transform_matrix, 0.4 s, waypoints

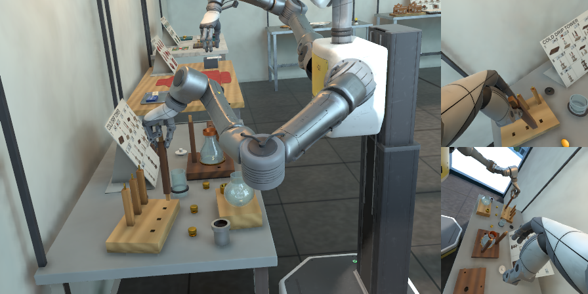R 463 -481 465, 0 0 -100, 45 89 0, 73, tips 11 6 134, 26 95 136, 7 95 136, -11 43 71. L 643 156 275, 2 -17 -99, -99 13 -4, 6, tips 16 -34 134, 18 -64 135, 7 -49 68, -12 -46 60. Base. Camera 455 1425 727, 1 -94 -35, -100 2 -7
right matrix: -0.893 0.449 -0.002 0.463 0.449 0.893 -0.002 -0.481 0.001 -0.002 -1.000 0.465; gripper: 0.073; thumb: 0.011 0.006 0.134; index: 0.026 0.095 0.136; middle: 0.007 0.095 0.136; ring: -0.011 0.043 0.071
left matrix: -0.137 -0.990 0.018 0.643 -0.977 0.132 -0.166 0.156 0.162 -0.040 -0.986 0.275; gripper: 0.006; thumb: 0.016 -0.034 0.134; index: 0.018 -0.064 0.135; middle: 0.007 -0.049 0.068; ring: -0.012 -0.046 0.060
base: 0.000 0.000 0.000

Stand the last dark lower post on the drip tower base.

right matrix: -0.893 0.449 -0.001 0.463 0.449 0.893 -0.002 -0.481 0.000 -0.002 -1.000 0.465; middle: 0.007 0.096 0.136
left matrix: -0.498 -0.866 -0.050 0.586 -0.852 0.499 -0.157 0.026 0.161 -0.036 -0.986 0.291; gripper: 0.000; thumb: 0.020 -0.061 0.124; index: 0.022 -0.038 0.123; middle: 0.007 -0.048 0.068
